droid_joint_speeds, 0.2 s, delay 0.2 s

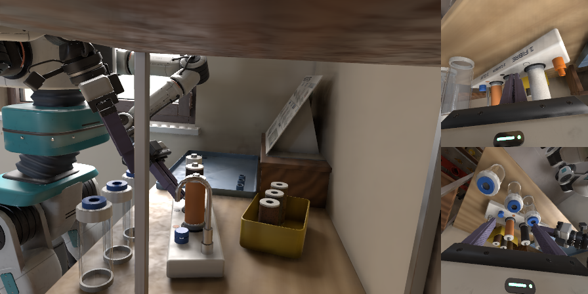R joints 111 79 -102 135 94 -69 17, 383 -231 212, 29 30 -91, -64 77 5, 104. L joints 91 2 -130 123 -162 84 -52, 417 -30 65, 75 -23 -62, 29 96 0, 3. Torso joints 379. Base. Camera 707 -806 381, -23 95 -21, 97 24 5

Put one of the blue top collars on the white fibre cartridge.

[0.02, -0.71, 0.02, -0.20, 0.17, -0.32, 0.84, 0.25, -0.04, -0.03, -0.02, -0.05, -0.01, 0.01, 0.01, 1.00, -0.001, 0.000, 0.000, 0.00]
